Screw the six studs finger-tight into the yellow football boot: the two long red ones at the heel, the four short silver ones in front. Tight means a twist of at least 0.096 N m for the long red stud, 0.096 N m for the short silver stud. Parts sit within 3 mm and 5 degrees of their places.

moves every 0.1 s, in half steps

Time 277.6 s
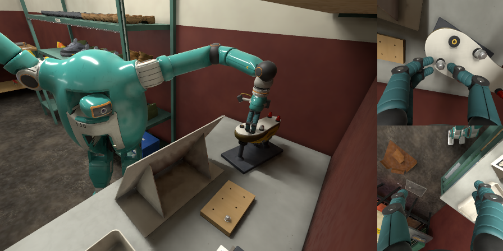C530 R333534359500600500600500508126t500425646i512574647m488574647e303496424 L571601419500600500542500591026t500522645i512479646m488479647e534541484

L500500500500450500500e502500499
L500500500500478500500
L500500500500494500500
hold
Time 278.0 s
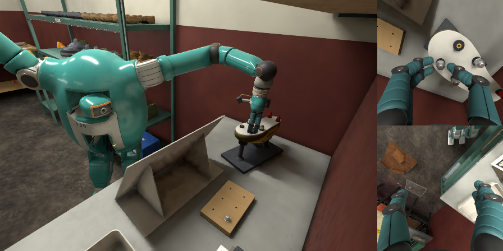C530 R333534359500600500600500508126t500425646i512574647m488574647e303496424 L571601419500600501528499596026t500522645i512479646m488479647e534540484

hold
Lt500497500i500503500m500504500
Lt500489500i500510500m500510500
Lt500496501i500501501m500501500
Lt500495498i500505498m500505498
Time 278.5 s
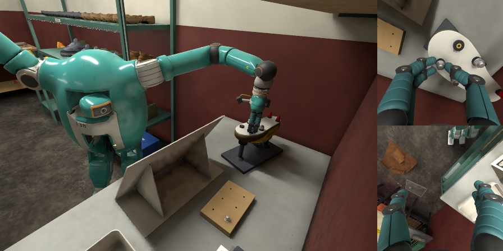C530 R333534359500600500600500508126t500425646i512574647m488574647e303496424 L571601420500600501528499596015t500517646i512484647m488484647e534540484

Lt500488494i500509496m500510496
Lt500480490i500516493m500517493
hold
Lt500481492i500510497m500513495
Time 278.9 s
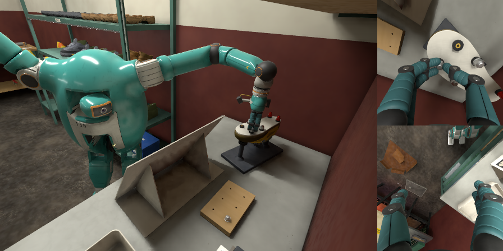C530 R333534359500600500600500508126t500425646i512574647m488574647e303496424 L571601420500600501528499596004t500513643i512493643m488490644e534540484

L497498497500504500500t500482491m500514494
L497498497500520500500t500481491
L497498497498540501500m500515494
L497498497498568501500e502506499
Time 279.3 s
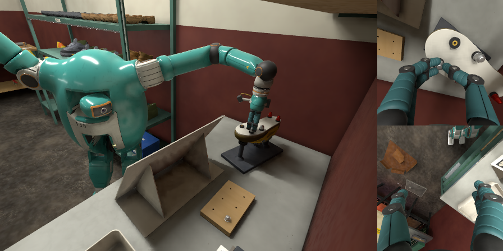C530 R333534359500600500600500508126t500425646i512574647m488574647e303496424 L572601420500600500548500588004t500512644i512493644m488490645e534540484

L496498495500592500500
L496498495500602500500e502508499
L496498495500604500500
L496500495500604500500e503508500
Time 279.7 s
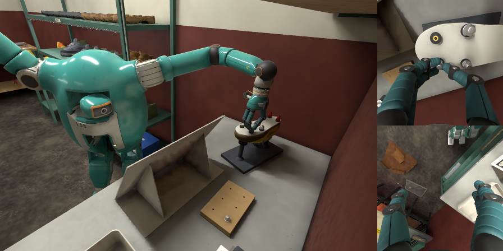C530 R333534359500600500600500508126t500425646i512574647m488574647e303496424 L572601420500600500595500531004t500513644i512493644m488490645e534542485

L496500495500604500500
L496500495498604501500e502506499
L495500497500604500500i500510496
L495498497500602500500e500508500
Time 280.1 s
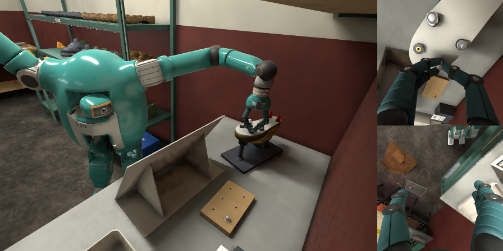C530 R333534359500600500600500508126t500425646i512574647m488574647e303496424 L572601420500600500590500456003t500513644i512493644m488492645e534543485

L496498498500604500500
L496498498498604501500e503506500
L494498499498604501500t500480490i500511494
L494500499500604500500e502504499
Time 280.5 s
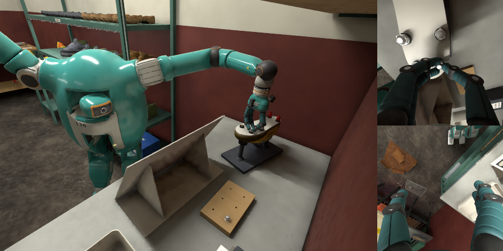C530 R333534359500600500600500508126t500425646i512574647m488574647e303496425 L572601419500600499532499405002t500512644i512493644m488492645e534544485

L494500499501604502500
L496500501501602502500e500508500
L497500503500604500500i500513494
L497502503498604501500e500508503
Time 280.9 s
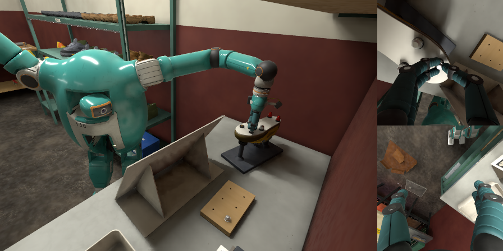C530 R333534359500600500600500508126t500425646i512574647m488574647e303496424 L571601419500600500465500406002t500511644i512492644m488492645e535545484

L497502503498602501500
L497500503500604500500e501506502
L500500503500604500500
L500500503501602502500e502506499
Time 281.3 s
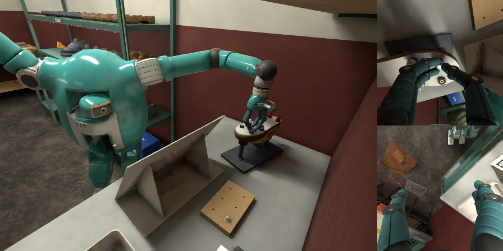C530 R333534359500600500600500508126t500425646i512574647m488574647e303496424 L571601419499600500409499458002t500511644i512492644m488492645e535546485

L500500503500600500500
L501500502500600500500e500506500
L500500500500602500500t500482491i500514493m500514494
L500500500500602500500e502504499
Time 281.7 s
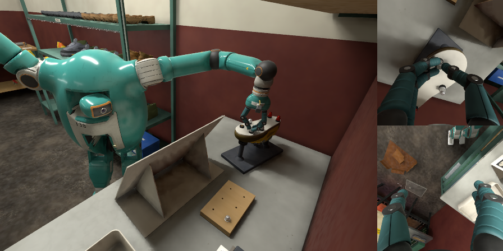C530 R333534359500600500600500508126t500425646i512574647m488574647e303496424 L571601420500600501409499542002t500511643i512492644m488491645e535547485

L500500500500596500500
L502502499500560500500
hold
hold
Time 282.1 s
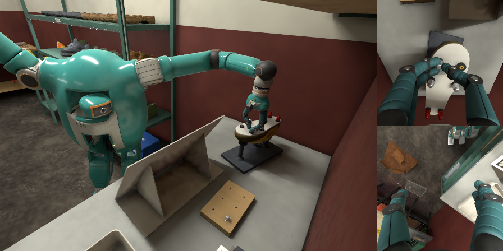C530 R333534359500600500600500508126t500425646i512574647m488574647e303496424 L571601420500600501430499572002t500511644i512493644m488492645e535547485

Lt500483492m500513494
L502500499500500500500
hold
hold
hold
L500500500
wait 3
Lt500484492
L500500497500496500500t500492497i500506497m500506498
L500500497500488500500t500501500i500499500m500499500
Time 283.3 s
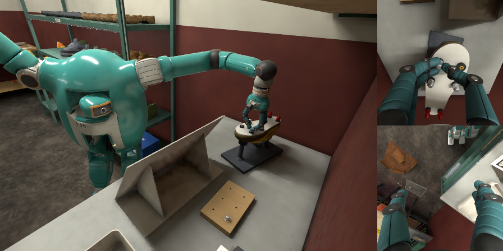C530 R333534359500600500600500508126t500425646i512574647m488574647e303496424 L571601420500600501430499572002t500511644i512493644m488492645e535547485

L500500497500468500500t500502500i500498500m500498500
L499500498500444500500t500502500i500496501m500497500
L499500498500416500500t500503500i500495501m500497500e500500500
L500502497500396500500t500507500i500489501m500491500
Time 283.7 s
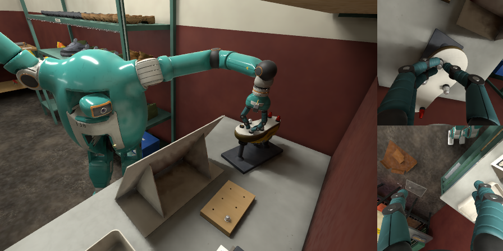C530 R333534359500600500600500508126t500425646i512574647m488574647e303496424 L571600420500600501407499536008t500515645i512491644m488487646e535546484

L503502500500388500500t500509500i500486502m500490500e500498500
L501500502500386500500t500506501
L498500501500386500500i500495502m500496501e500498500
L498500501500386500500i500499501
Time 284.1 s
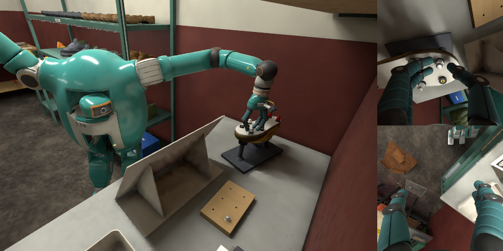C530 R333534359500600500600500508126t500425646i512574647m488574647e303496424 L571601420499600500408499462026t500522645i512479646m488479646e535545484

L500500500500386500500e498498501
L500500500500386500500m500501500
L500500500502386499500e498496501
L500500500502386499500
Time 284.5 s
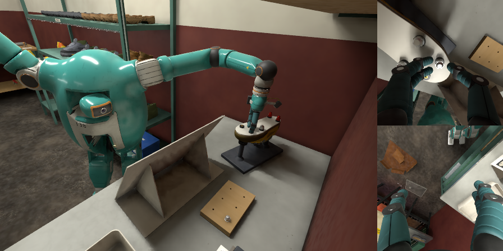C530 R333534359500600500600500508126t500425646i512574647m488574647e303496424 L571601420499600500470499405027t500522645i512479647m488478647e534544485

L500500500500384500500e500496500
L500500500500386500500
L500500500500386500500e498496501
L498500501500386500500
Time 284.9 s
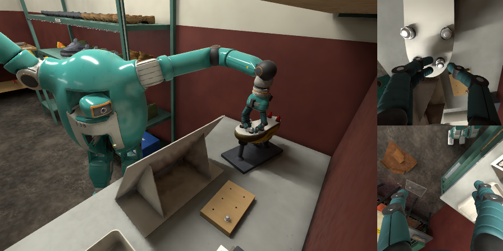C530 R333534359500600500600500508126t500425646i512574647m488574647e303496424 L571601420500600500554500416027t500522646i512479647m488479647e534543485

L498500501500386500500e500496500
L500502500500386500500
L502502499500386500500e500496497
L502500499501386502500
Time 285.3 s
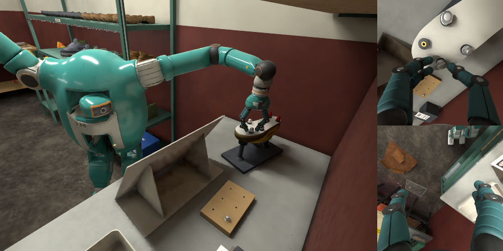C530 R333534359500600500600500508126t500425646i512574647m488574647e303496424 L571601420500600500600500498027t500522646i512479647m488479647e534542485

L502500499501386502500e500496497
L499500498500386500500
L499502498502386499500e499494498
L500502500502392499500
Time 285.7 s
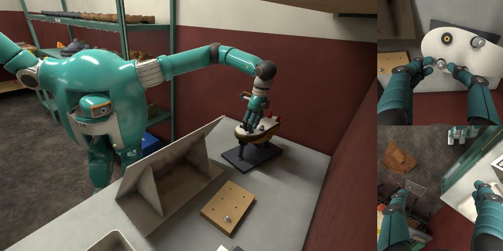C530 R333534359500600500600500508126t500425646i512574647m488574647e303496424 L571601419500600501565500576027t500522646i512479647m488479647e534540484

L500500500500418500500
L501500502500450500500
L501500502500476500500
L500500500e501506502
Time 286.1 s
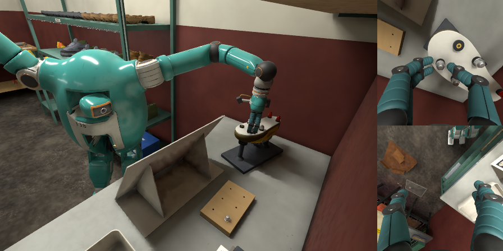C530 R333534359500600500600500508126t500425646i512574647m488574647e303496424 L571601420500600501527499596027t500522646i512479647m488479647e534539484

hold
hold
Lt500496500i500505500m500505500
Lt500491500i500508500m500508500
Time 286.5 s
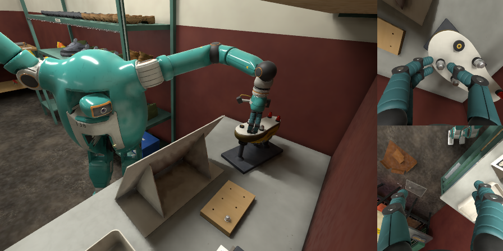C530 R333534359500600500600500508126t500425646i512574647m488574647e303496424 L571601419500600501527499596025t500522646i512479647m488479647e534539484

Lt500494498i500505498m500505498
Lt500498500i500503500m500503500
Li500505500m500505500
Lt500501501i500503501m500503501
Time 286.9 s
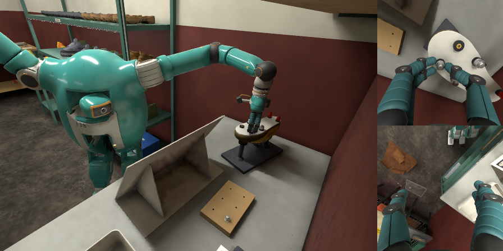C530 R333534359500600500600500508126t500425646i512574647m488574647e303496424 L571601420500600501527499596015t500517645i512485647m488485646e534539484

Li500504500m500504500
Lt500490497i500506498m500506498
Lt500481492i500512495m500512495
Lt500475488i500516492m500516492
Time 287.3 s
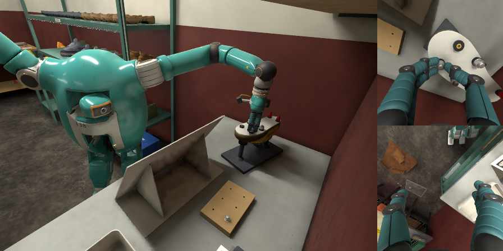C530 R333534359500600500600500508126t500425646i512574647m488574647e303496424 L571601420500600501527499596006t500514645i512492645m488490646e534539484

L499500498498504501500t500478489
L500500497500520500500i500513494m500515493
L500498497500540500500t500480490
L500498497500568500500i500512494e501506502
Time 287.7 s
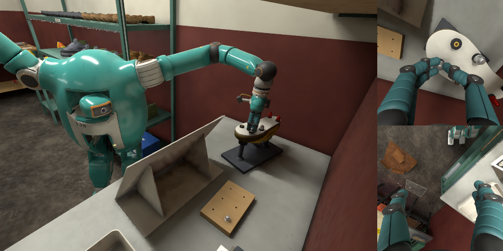C530 R333534359500600500600500508126t500425646i512574647m488574647e303496424 L571601420500600501542500591005t500513645i512492645m488490646e534539484

L500498497500592500500m500514494
L499498498500600500500i500512495e501506502
L499498498499604498500t500481491
L497498497500604500500e500508503
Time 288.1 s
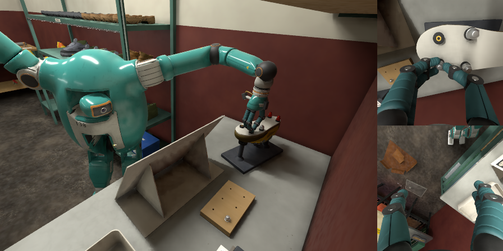C530 R333534359500600500600500508126t500425646i512574647m488574647e303496424 L571601420500600500592500540005t500513645i512492645m488490646e534541485

L497498497500604500500i500511495
L497498500500604500500e501508502
L497498500500604500500t500482492i500510495m500512495
L497498500500604500500t500483492e500504500
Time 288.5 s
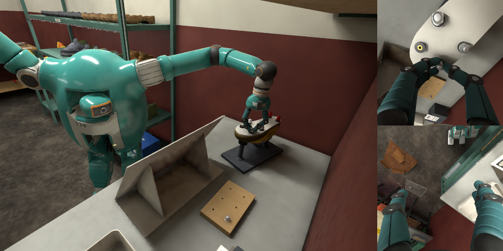C530 R333534359500600500600500508126t500425646i512574647m488574647e303496425 L572601420500600500593500464005t500513645i512493645m488490646e534542485

L496498498498604501500
L496498498498602501500i500509496m500511495e500510503
L494498499500604500500
L494498499500604500500e501506502
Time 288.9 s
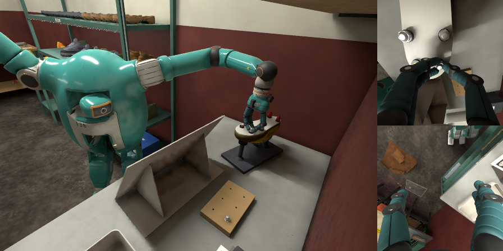C530 R333534359500600500600500508126t500425646i512574647m488574647e303496424 L572601420500600500550500414005t500513645i512493645m488491646e534543485

L496498501498604501500t500484493
L496498501498602501500e500508503
L497498503500602500500
L497498503500604500500i500509496m500510495e500506500
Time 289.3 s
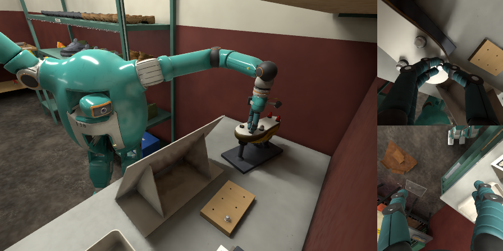C530 R333534359500600500600500508126t500425646i512574647m488574647e303496424 L572601420500600500465500406005t500513645i512492645m488490646e535544485

L497498503500602500500
L497498503500602503500e502506499
L497498503500604503500t500486494
L498498501500604500500e501506502
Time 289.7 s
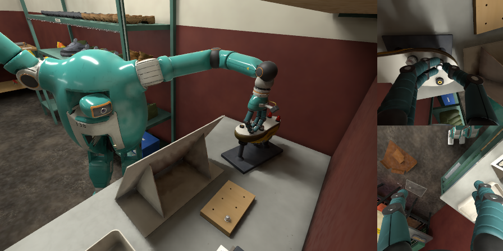C530 R333534359500600500600500508126t500425646i512574647m488574647e303496424 L571601419499600500409499458005t500513645i512492646m488490646e535545484

L498498501500604500500
L500498503500602500500e500506500
L498498501500600500500t500487494i500509496
L498498501500602500500e500506500
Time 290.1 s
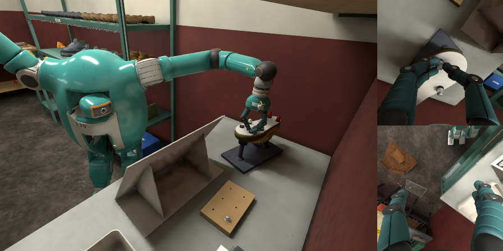C530 R333534359500600500600500508126t500425646i512574647m488574647e303496424 L571601420500600500406500534005t500513645i512492646m488490646e535546485

L500498500500596500500m500511496
L500498500501558502500
L500498500501520502500t500489495i500507496m500509496
Lt500491496i500506497m500507497
